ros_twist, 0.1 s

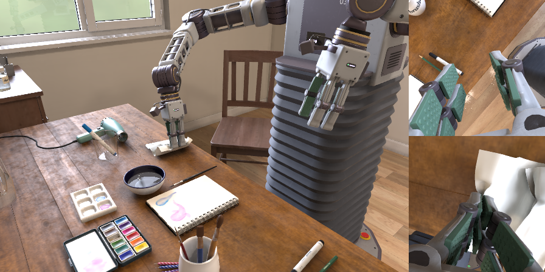R 529 -260 48, 4 27 -96, -13 -95 -27, 2. L 471 222 289, 21 -15 -97, -57 -82 0, 45. Camera 1019 552 535, -54 -72 -44, -80 61 -2

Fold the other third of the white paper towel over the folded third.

right_twist: {linear: {x: -0.009, y: -0.074, z: 0.048}, angular: {x: 0.74, y: -0.09, z: 0.01}}
right_gripper: {position: 0.000}
left_twist: {linear: {x: 0.001, y: 0.000, z: 0.000}, angular: {x: 0.00, y: 0.00, z: 0.00}}
left_gripper: {position: 0.045}
